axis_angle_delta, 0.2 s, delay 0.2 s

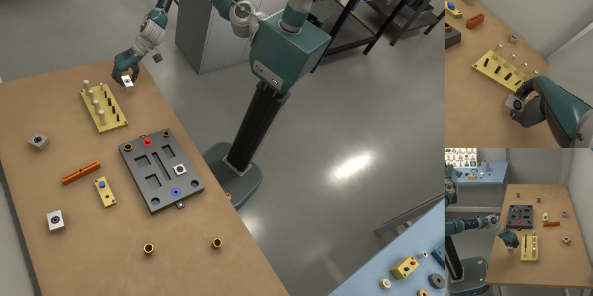R 404 -399 77, 0 1 -100, 94 -33 0, 24, tips 15 27 124, 23 66 125, 6 66 125, -10 40 59, -21 40 53. Base. Camera 930 325 980, -53 -24 -81, -65 72 21

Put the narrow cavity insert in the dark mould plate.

position: 4.3 8.8 2.4; rotation: -0.25 0.16 0.96 1.1; gripper: 1.0; thumb: 0.2 2.6 -1.0; index: -0.2 -1.4 -0.4; middle: 0.0 -1.2 -0.5; ring: 0.0 0.1 -0.2; little: 0.0 0.1 -0.2
base: 0.0 0.0 0.0
